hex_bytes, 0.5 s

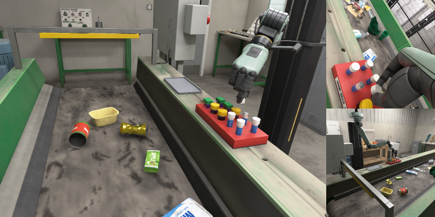R 269 270 717, -13 99 7, -61 -2 -79, 8, tips 19 37 148, 21 73 150, 8 54 76, -14 51 67. Base. Camera 590, 2 41 91, 100 -5 0

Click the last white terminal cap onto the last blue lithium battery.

92386E8E97F07FF809FFF8007C081B7F983A813800800800800800800800800800
